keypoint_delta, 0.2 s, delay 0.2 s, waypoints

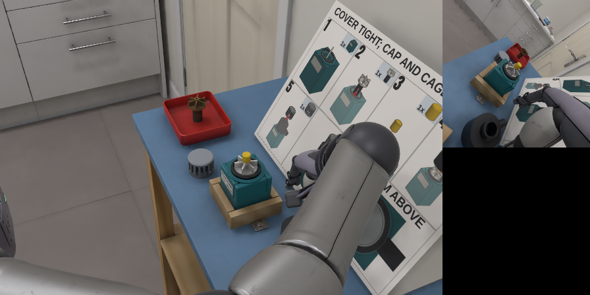R 122 547 511, -1 100 0, -28 0 96, 78, tips 12 -7 104, 20 82 106, 5 86 105, -8 34 55. Base. Camera 649, 0 65 76, 100 0 0

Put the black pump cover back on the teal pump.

R500523499524499505477500495t500500500i500503498m500500500r500500500 B500499500
